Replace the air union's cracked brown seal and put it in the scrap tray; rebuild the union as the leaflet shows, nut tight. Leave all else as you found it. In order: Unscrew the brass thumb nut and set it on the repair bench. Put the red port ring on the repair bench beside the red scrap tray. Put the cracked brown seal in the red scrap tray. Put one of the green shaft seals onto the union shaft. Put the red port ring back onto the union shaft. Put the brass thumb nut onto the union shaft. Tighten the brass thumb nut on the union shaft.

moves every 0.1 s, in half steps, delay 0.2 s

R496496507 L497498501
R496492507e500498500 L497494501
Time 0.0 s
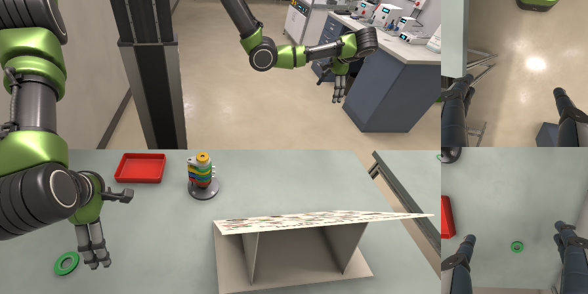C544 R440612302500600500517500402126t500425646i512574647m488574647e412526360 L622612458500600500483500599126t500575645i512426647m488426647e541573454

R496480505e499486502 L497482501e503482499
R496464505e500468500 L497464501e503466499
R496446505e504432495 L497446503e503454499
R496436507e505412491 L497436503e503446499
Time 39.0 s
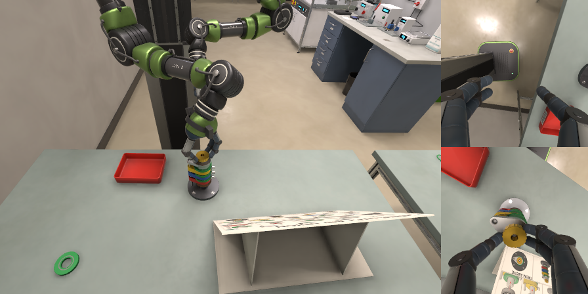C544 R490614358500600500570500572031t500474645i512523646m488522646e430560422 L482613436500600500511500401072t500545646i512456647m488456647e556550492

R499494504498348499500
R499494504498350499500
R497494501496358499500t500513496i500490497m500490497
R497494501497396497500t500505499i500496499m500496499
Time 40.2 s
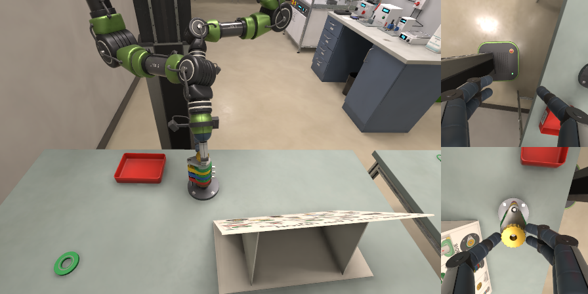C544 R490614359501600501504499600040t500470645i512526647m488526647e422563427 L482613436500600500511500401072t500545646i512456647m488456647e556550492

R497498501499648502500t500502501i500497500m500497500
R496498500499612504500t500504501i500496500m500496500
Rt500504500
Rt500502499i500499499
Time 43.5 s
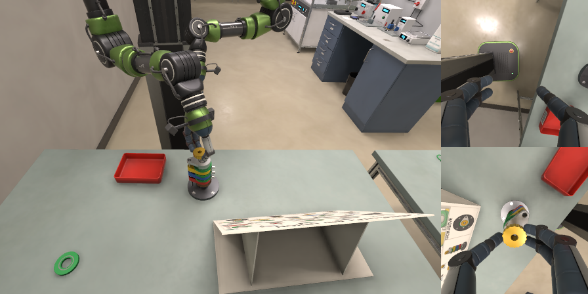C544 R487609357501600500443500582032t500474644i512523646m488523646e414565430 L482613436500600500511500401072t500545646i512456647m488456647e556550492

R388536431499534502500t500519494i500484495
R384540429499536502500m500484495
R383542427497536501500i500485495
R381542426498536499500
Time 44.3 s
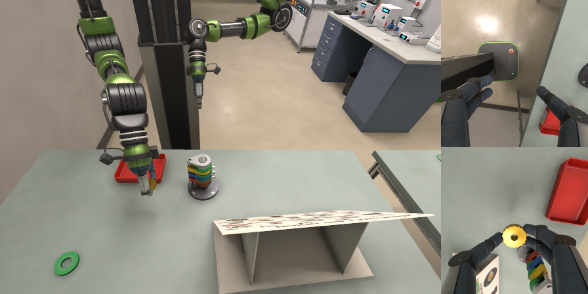C544 R449621332501600500480500598031t500474644i512522646m488522646e407565428 L482613436500600500511500401072t500545646i512456647m488456647e556550492

R380536423499536502500t500518494m500485495
R380536423497536501500
R387542428497534501500
R398550437497532501500
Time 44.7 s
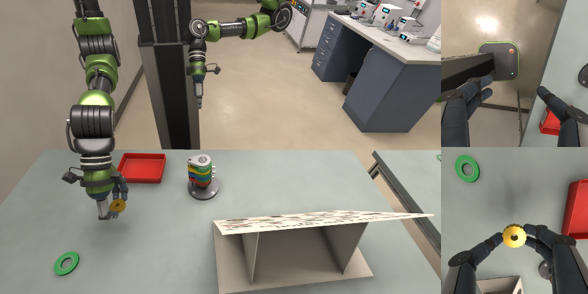C544 R430628320501600500501500600031t500474644i512522646m488522646e406564420 L482613436500600500511500401072t500545646i512456647m488456647e556550492

R421562455499524502500
R447568472499516502500
R471566486
R490556494
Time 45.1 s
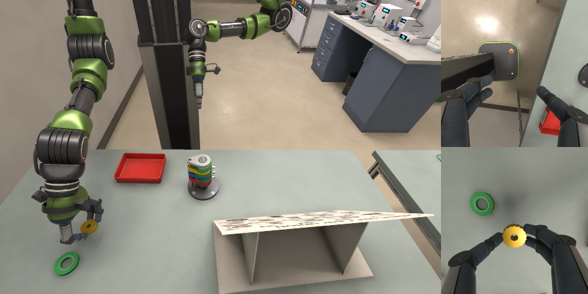C544 R415638311500600500516500599031t500474644i512522646m488522646e405561412 L482613436500600500511500401072t500545646i512456647m488456647e556550492

R498536499
hold
hold
hold
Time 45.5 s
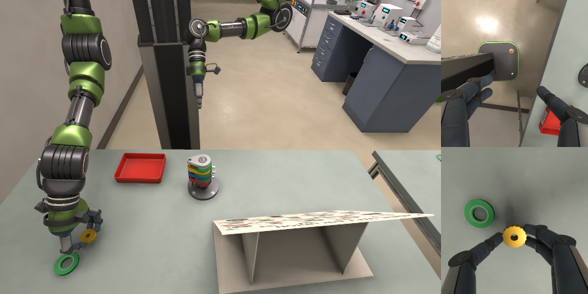C544 R414645310500600500517500599031t500474644i512522646m488522646e405560408 L482613436500600500511500401072t500545646i512456647m488456647e556550492

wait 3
R499500502
hold
R499500502
hold
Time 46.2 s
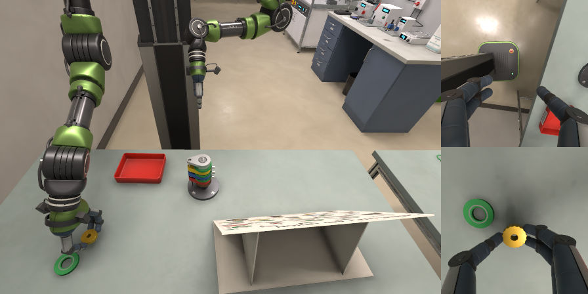C544 R414646310500600500517500599031t500474644i512522646m488522646e405560408 L482613436500600500511500401072t500545646i512456647m488456647e556550492

hold
R499508502501500498500
R500518504
R500524504
R500526504501500498500
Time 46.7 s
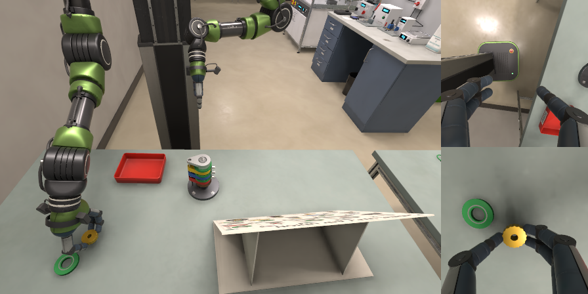C544 R414647310501600500517500599031t500474644i512522646m488522646e405560407 L482613436500600500511500401072t500545646i512456647m488456647e556550492

R501522503
R499518502t500513496i500489496m500488496
R499510502t500505499i500496499m500496499
R500504500500502500500t500499500i500501500m500501500
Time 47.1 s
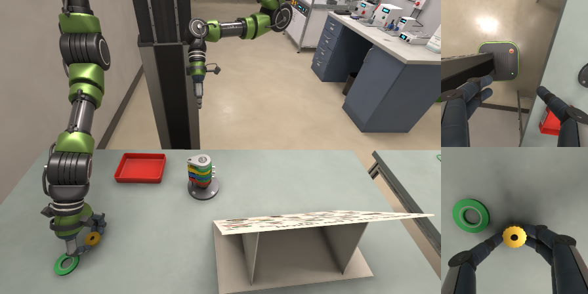C544 R414652310501600501517499599031t500474644i512522646m488522646e405559405 L482613436500600500511500401072t500545646i512456647m488456647e556550492

Rt500498500i500502500m500502500
Rt500497500i500503500m500503500
Rt500496500i500504500m500504500
Rt500490500i500511500m500511500
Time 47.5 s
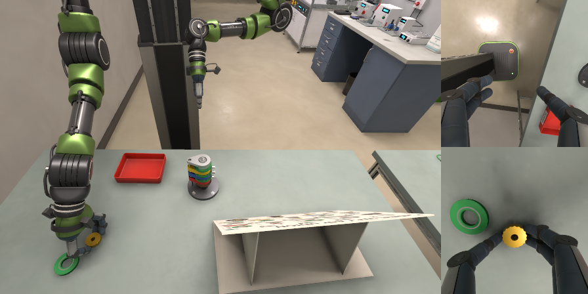C544 R414652310501600501518499598037t500471644i512525646m488525646e406559405 L482613436500600500511500401072t500545646i512456647m488456647e556550492

Rt500488500
Rt500489501
Rt500493501
R497488503t500496501
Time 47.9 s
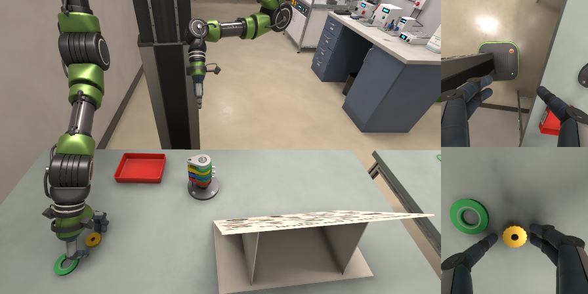C544 R414652310501600501518499598055t500462645i512534646m488534646e406559404 L482613436500600500511500401072t500545646i512456647m488456647e556550492

R495472502
R484452491t500500501i500503500m500503500
R467438476t500503500i500503501
R450434458t500501500i500505501m500506501
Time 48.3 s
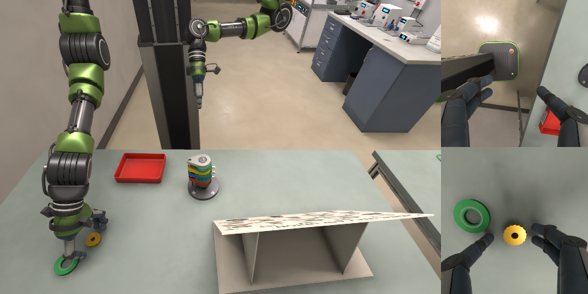C544 R413649310501600501518499598062t500457646i512536646m488536646e405559406 L482613436500600500511500401072t500545646i512456647m488456647e556550492

R438438445497500501500
R440458446t500498500i500504500m500504500
R450486454
R465510469
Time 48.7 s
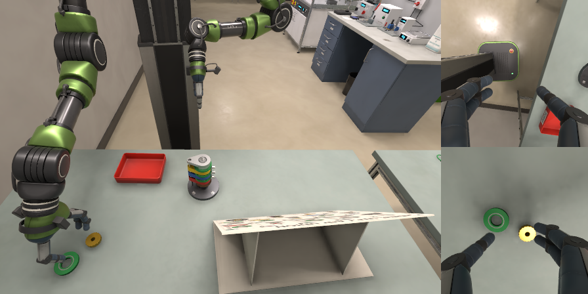C544 R405639302501600500518500598066t500458646i512541647m488541647e402558402 L482613436500600500511500401072t500545646i512456647m488456647e556550492

R478530485m500501500
R488532497
hold
hold
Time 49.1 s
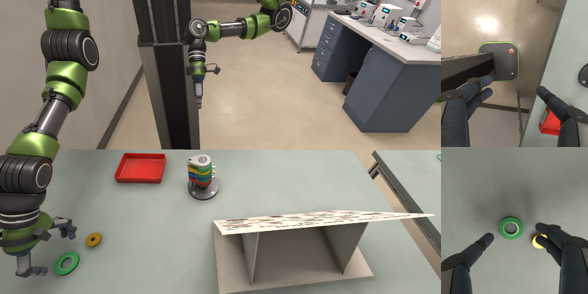C544 R400642298501600500518500598069t500457646i512542647m488542647e401555397 L482613436500600500511500401072t500545646i512456647m488456647e556550492

hold
R499500502
hold
hold
R510506491500492500500
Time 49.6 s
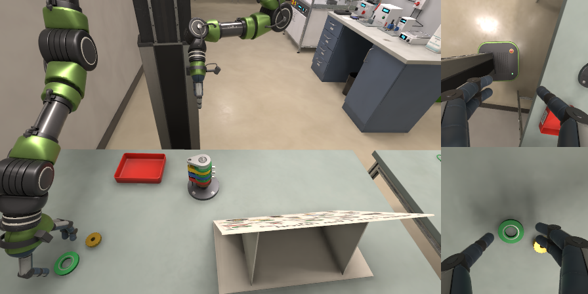C544 R400644298501600500518500598069t500457646i512542647m488543647e401554396 L482613436500600500511500401072t500545646i512456647m488456647e556550492

R518512483500486500500
R518524481499486502500
R513534488499490502500
R507538494
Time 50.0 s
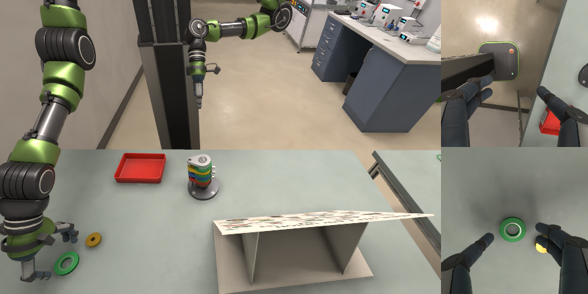C544 R402646296500600500513500599069t500457646i512543647m488543647e401552391 L482613436500600500511500401072t500545646i512456647m488456647e556550492

R503532497
R502520501500498500500
R501510503
hold
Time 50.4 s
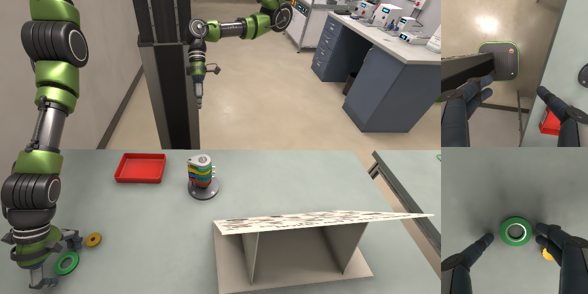C544 R403652295500600500510500599069t500457646i512543647m488543647e402546384 L482613436500600500511500401072t500545646i512456647m488456647e556550492

Rt500504500i500496500m500496500
Ri500495500m500495500
Rt500505500i500495500m500495500
Rt500505500i500495500m500495500
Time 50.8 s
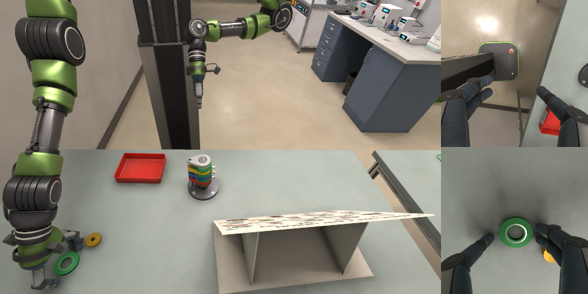C544 R403652295500600500510500600065t500459646i512541647m488541647e402545382 L482613436500600500511500401072t500545646i512456647m488456647e556550492

Rt500505500i500495500m500495500
Rt500505500i500495500m500495500
Rt500505500i500495500m500495500
Rt500505500i500495500m500495500
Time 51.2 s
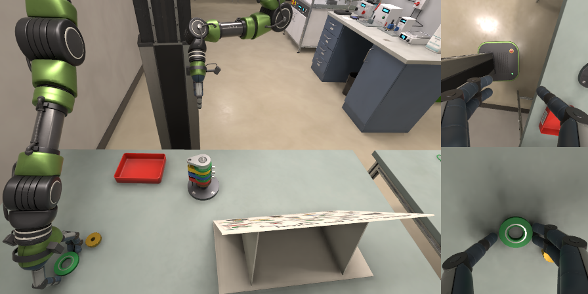C544 R403652295500600500510500600056t500463646i512537647m488536647e402545382 L482613436500600500511500401072t500545646i512456647m488456647e556550492

Rt500501500i500499500m500495500
Rt500503499i500498500m500499500
R499500504t500504499i500497500m500498500
R499498504t500505499
R499492504
R499486504i500497499
R499476504
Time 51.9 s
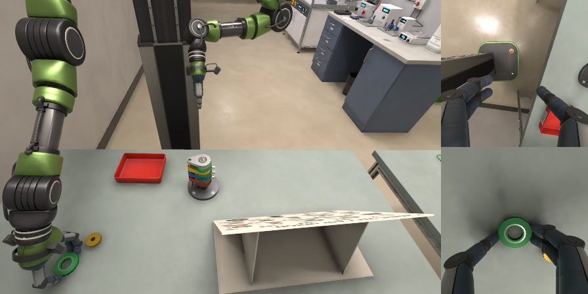C544 R403652295500600500510500600051t500466646i512535647m488534647e402546383 L482613436500600500511500401072t500545646i512456647m488456647e556550492

R502470505
R507468509
R514466512500502500500
R519468516
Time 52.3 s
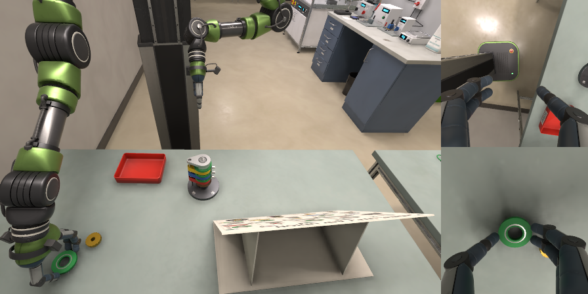C544 R403648295500600500510500600051t500466645i512535646m488534647e402550389 L482613436500600500511500401072t500545646i512456647m488456647e556550492

R526474521500504500500
R531482525
R536486528500504500500
R539490527500504500500
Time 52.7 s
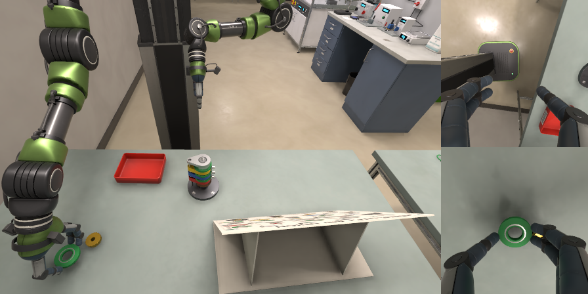C544 R407644298500600500512500599051t500466645i512535646m488534647e403554396 L482613436500600500511500401072t500545646i512456647m488456647e556550492

R540492529500504500500
R540492529500504500500
R539492531500504500500
R540490529501504498500
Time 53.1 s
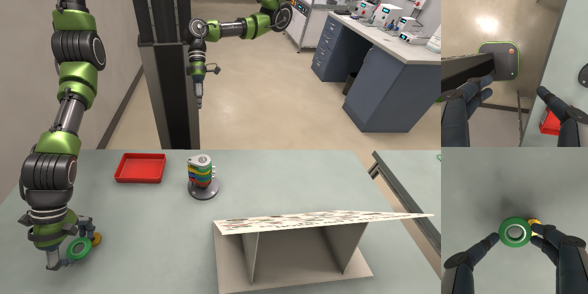C544 R413642302500600500513500599051t500466645i512535646m488534647e405556400 L482613436500600500511500401072t500545646i512456647m488456647e556550492

R536490528501504498500
R533490524
R527492519500502500500
R520494515500502500500
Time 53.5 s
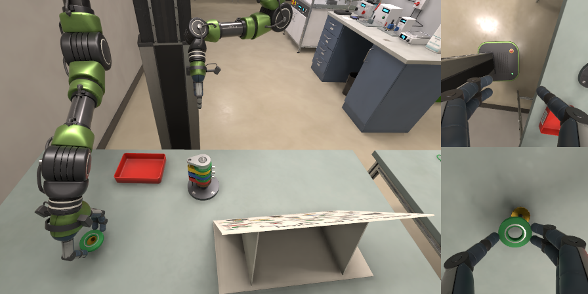C544 R420641307500600500516500599051t500466645i512535646m488534647e407559405 L482613436500600500511500401072t500545646i512456647m488456647e556550492

hold
hold
R501498503
hold
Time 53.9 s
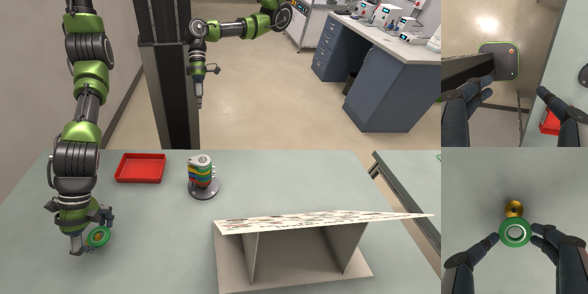C544 R423640308500600500517500599051t500466645i512535646m488534647e408559407 L482613436500600500511500401072t500545646i512456647m488456647e556550492

hold
R494502504
R487506506
R476512505
R470518505
R465520505
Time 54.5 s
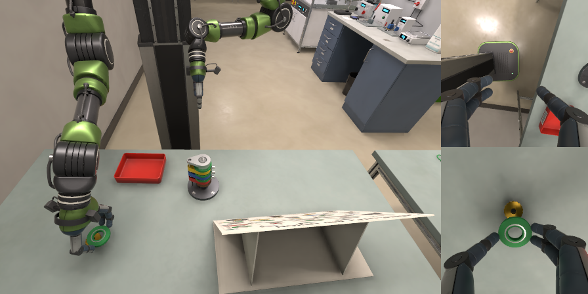C544 R421641309500600500517500599051t500466645i512535646m488534647e407560407 L482613436500600500511500401072t500545646i512456647m488456647e556550492

R465522507
R470522505
R478524506
R488520504
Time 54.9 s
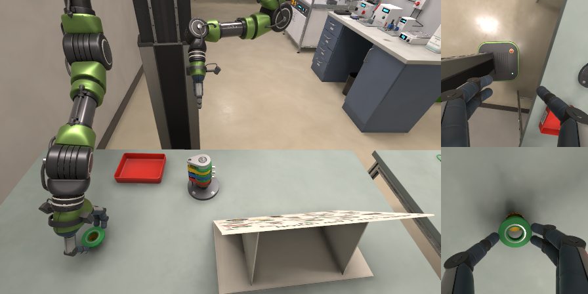C544 R416645310500600500517500599051t500466645i512535646m488534647e406560407 L482613436500600500511500401072t500545646i512456647m488456647e556550492

R495516502t500502500
R497510501t500501500i500499500m500499500
R499506502500502500500t500499500i500501500m500501500
Rt500498500i500502500m500502500
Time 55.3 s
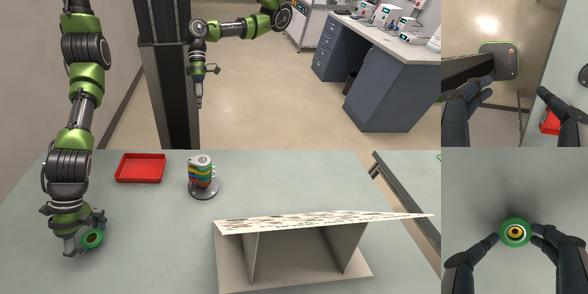C544 R414648310500600500517500599052t500466646i512535646m488534647e405559407 L482613436500600500511500401072t500545646i512456647m488456647e556550492

Rt500496500i500504500m500504500
R499500502t500496500i500505500m500505500
Rt500492500i500507500m500508500
Ri500504500
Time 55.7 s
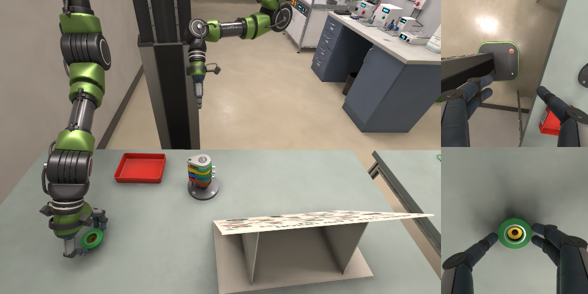C544 R414649310500600500518500598059t500462646i512539646m488537647e406559406 L482613436500600500511500401072t500545646i512456647m488456647e556550492

hold
Ri500501500
L500498489
L502494468
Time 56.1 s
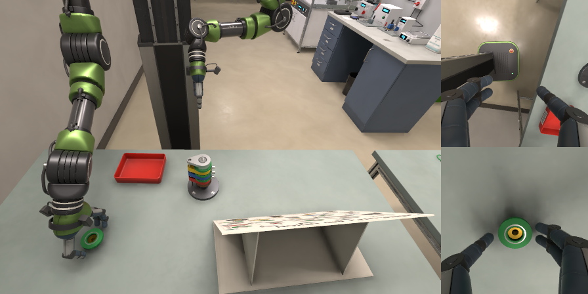C544 R414649310500600500518500598070t500456646i512542646m488543647e406559406 L482613436500600500511500401072t500545646i512456647m488456647e556550492

L504488437
L508482406
L510478383
L512476373
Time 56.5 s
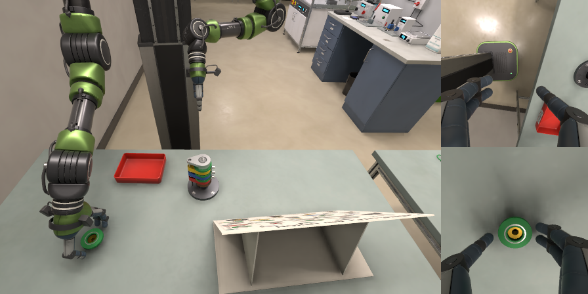C544 R415649310500600500518500598070t500456646i512543646m488543647e406559406 L482612430500600500511500401072t500545646i512456647m488456647e551551497

L514474370
L517472367
L517472367
L517470367
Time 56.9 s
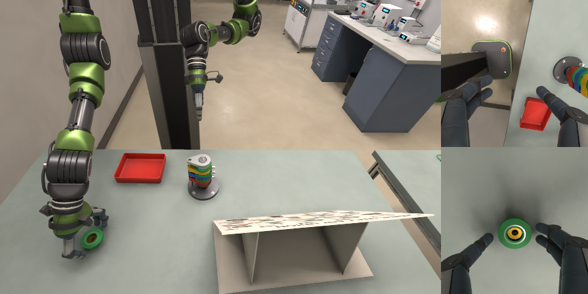C544 R414649310500600500518500598070t500456646i512543646m488543647e406559406 L484608406500600500511500401072t500545646i512456647m488456647e525560498

L516472369
L516474369
L518478371
L515480372499500502500
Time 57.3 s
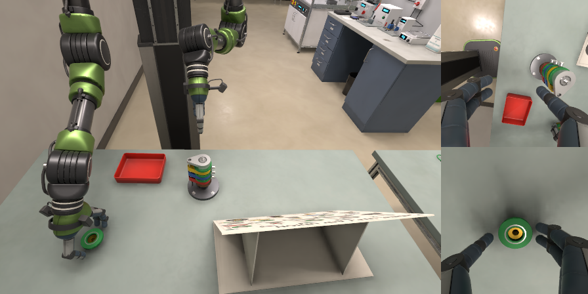C544 R414649310500600500518500598070t500456646i512543646m488543647e406559406 L486604384500600500511500401072t500545646i512456647m488456647e512566481

L514496385t500501500i500499500m500499500
L510522405
L507542436
L503552465
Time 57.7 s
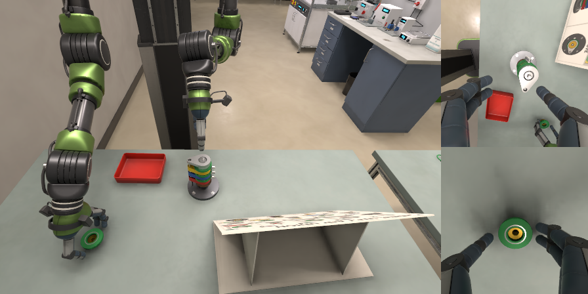C544 R414649310500600500518500598070t500456646i512543646m488543647e406559406 L488603364499600501511501401073t500546646i512456647m488456647e506567463

L503546486
hold
hold
hold
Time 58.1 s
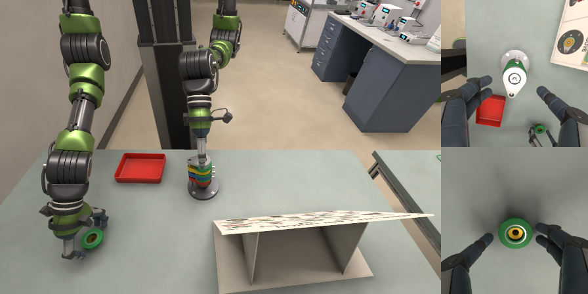C544 R414649310500600500518500598070t500456646i512543646m488543647e405559407 L489611359499600501511501401074t500546646i512455647m488455647e506566460

L499500502
hold
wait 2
L503498503
hold
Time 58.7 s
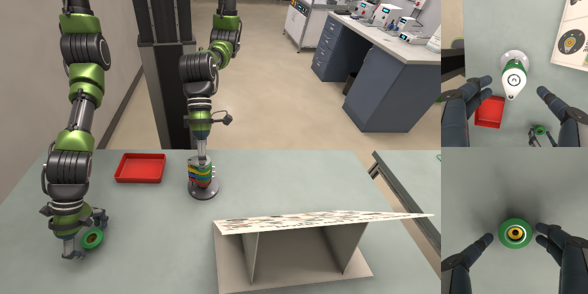C544 R414649310500600500518500598070t500456646i512543646m488543647e405559406 L489611359499600500511500401074t500546646i512455647m488455647e506566460

L503498503
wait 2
L501522503
L501548503500498500500
L503574503
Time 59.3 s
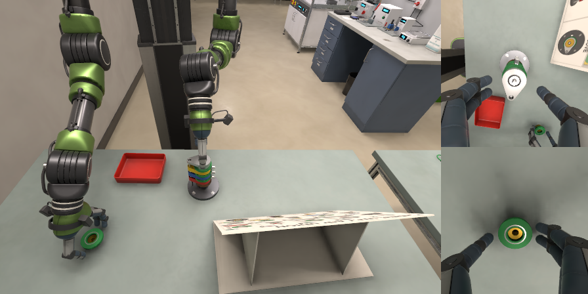C544 R414649310500600500518500598070t500456646i512543646m488543647e405559406 L489611359499600500511500401074t500546646i512455647m488455647e506566460

L504588501499498497500
L503594503
L503592503
L501578503
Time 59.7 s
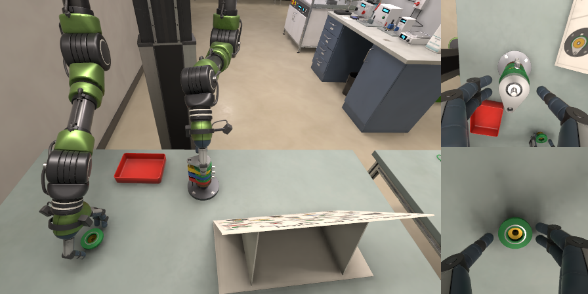C544 R414649310500600500518500598070t500456646i512543646m488543647e405559406 L490623359500600500512500401074t500546646i512455647m488455647e506566461

L501562503t500496500i500504500m500504500
L501538503t500495500i500505500m500505500
L502518501t500495500i500505500m500505500
Lt500495500i500505500m500505500
